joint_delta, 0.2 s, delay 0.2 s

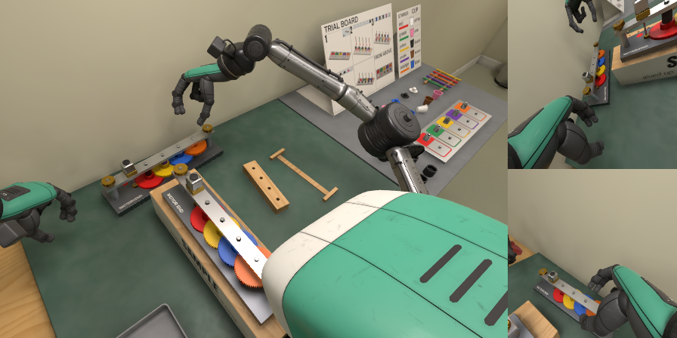R joints 130 31 -82 69 104 -68 32, 684 -51 201, -12 41 -90, 96 29 0, 47, tips 15 16 124, 23 78 125, 6 78 125, -10 40 66, -22 39 59. L joints 117 59 -73 80 108 -81 -30, 627 280 112, 0 0 -100, -59 81 0, 32, tips 15 -23 124, 23 -70 125, 6 -70 126, -10 -41 66, -22 -40 59. Torso joints 84. Base. Camera 201 189 621, 48 -46 -75, -62 -78 8

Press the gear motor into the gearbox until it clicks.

R502499500498500493494500t500500500i500500500m500500500r500500500l500500499 L501500501501500498501501t500500500i501499500m500500500r500500499l500500500
